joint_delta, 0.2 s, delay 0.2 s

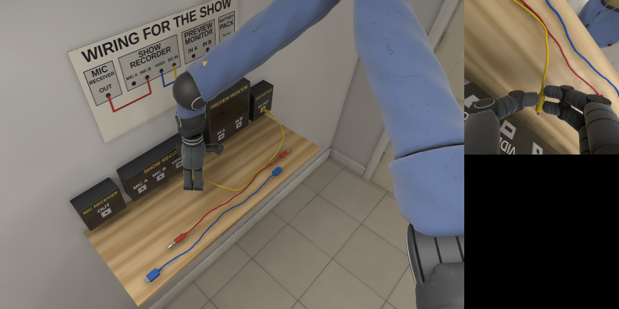R joints -33 125 11 116 -52 13 33, 619 -542 71, 3 1 -100, -21 98 0, 5, tips 0 -16 159, 15 12 160, -15 12 161. Torso joints 709. Base. Camera 351 42 850, 17 -67 -72, -97 -25 0

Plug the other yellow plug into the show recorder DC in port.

R519478490483472503616495t500504498i500498499m500497498 B500500500
